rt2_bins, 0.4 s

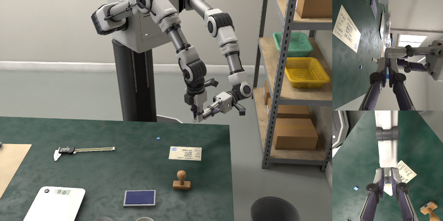R 642 -197 127, 0 8 -100, 100 0 0, 12. L 644 -160 121, 0 -100 -9, 0 -9 100, 3. Camera 1472 -970 957, -66 49 -57, 62 78 -4

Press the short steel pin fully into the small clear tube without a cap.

0 128 128 128 128 128 128 234 129 128 129 128 128 128 209
